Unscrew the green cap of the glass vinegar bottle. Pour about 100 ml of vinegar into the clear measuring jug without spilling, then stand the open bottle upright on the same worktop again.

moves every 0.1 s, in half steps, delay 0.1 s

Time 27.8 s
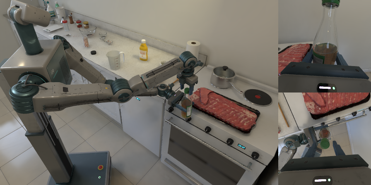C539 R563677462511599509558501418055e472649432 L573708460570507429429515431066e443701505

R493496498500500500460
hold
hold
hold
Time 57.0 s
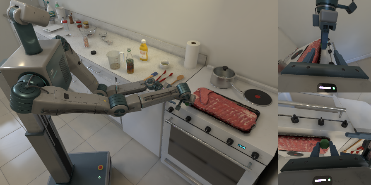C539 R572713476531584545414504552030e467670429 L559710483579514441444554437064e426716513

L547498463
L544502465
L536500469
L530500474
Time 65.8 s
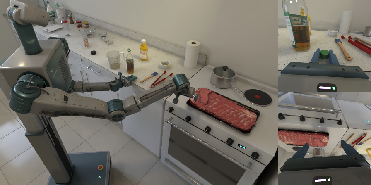C539 R565691467531584545415504552110e465676426 L484735587571509570571501429031e355727547

hold
hold
hold
hold
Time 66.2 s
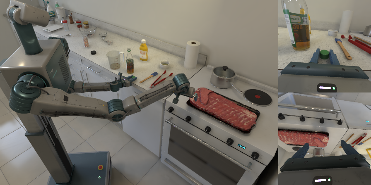C539 R565691467531584545415504552110e465676426 L484736587571509570571501429043e355727547

hold
hold
hold
L496496498
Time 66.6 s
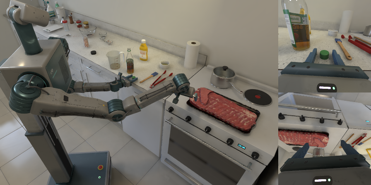C539 R565691467531584545415504552110e465676426 L484736587571509570571501429053e355727547

L492492493
L487486487
L477476477
L465466466500498500540
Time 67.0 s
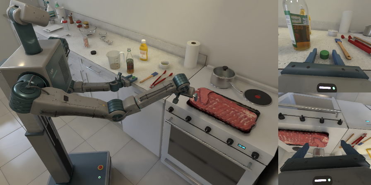C539 R565691467531584545415504552110e465676426 L484735586571509570570501429053e354727547

L455452457502498499540
L452438449502500499540
L449432449500500500540
L454432452500500500540
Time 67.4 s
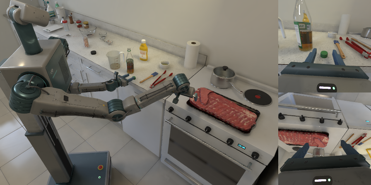C539 R565691467531584545415504552110e465676426 L477728579570509571571501430065e347727542

L463446463500500500523
R499498498 L474460474
L486478486
L493488495
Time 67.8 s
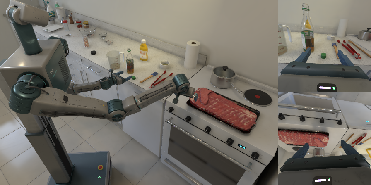C539 R565691467531584545415504552110e465676426 L470718572570509571571501429094e341727535

hold
hold
hold
hold
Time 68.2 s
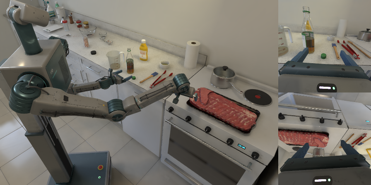C539 R565691467531584545415504552110e465676426 L469717572570509571571501429110e341727535

hold
hold
hold
L499498496
